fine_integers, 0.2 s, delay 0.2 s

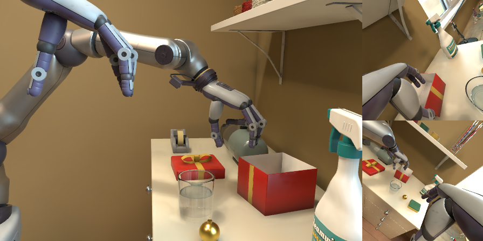R 406 -197 304, 0 0 -100, 99 15 0, 106, tips 16 -12 136, 28 115 137, 5 116 138, -18 116 134. L 685 86 146, 15 -3 -99, -87 47 -14, 67, tips 16 -10 137, 26 -93 138, 5 -93 137, -11 -30 88. Camera 536 -680 354, 2 98 -20, 100 -2 1
40595,-19705,30360,20488,23811,60,10560,1642,-1216,13572,2838,11472,13732,550,11577,13785,-1762,11580,13387,68492,8643,14621,-15603,25902,-1506,6657,1650,-978,13658,2629,-9279,13778,550,-9291,13743,-1086,-3047,8846

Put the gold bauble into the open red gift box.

39608,-21472,30369,20499,23805,5,10560,1639,-1214,13573,2838,11469,13733,550,11575,13786,-1762,11577,13388,64450,-456,14454,-16745,25761,-970,6713,1667,-1001,13649,2627,-9304,13778,550,-9314,13746,-1088,-3043,8851
